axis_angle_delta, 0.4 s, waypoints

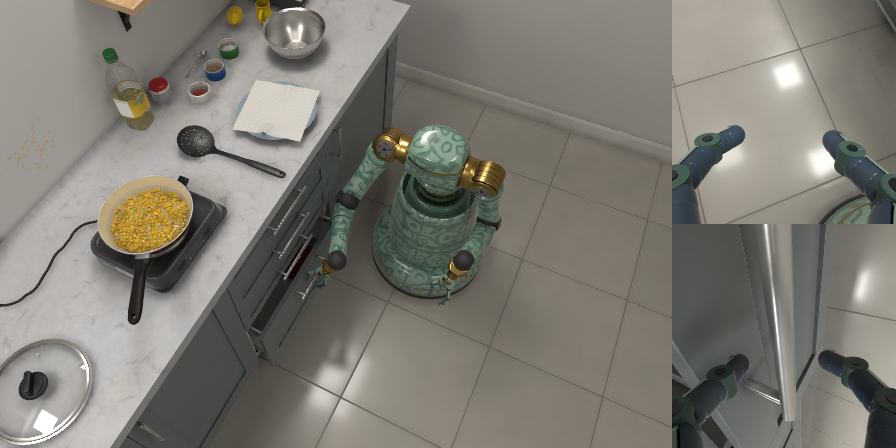R 527 -266 415, 27 -45 -85, 0 88 -47, 35, tips 0 -23 97, 0 23 97. L 417 151 465, 60 -25 -76, -39 -92 0, 40, tips 0 25 97, 0 -25 97. Camera 1258 266 2193, -47 -27 -84, -45 89 -3

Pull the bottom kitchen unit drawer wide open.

right position: 0.4 -0.7 -1.4; gripper: 3.4; thumb: 0.0 0.1 0.0; index: 0.0 0.0 0.0
left position: 0.0 0.0 0.0; gripper: 4.0; thumb: 0.0 0.0 0.0; index: 0.0 0.0 0.0
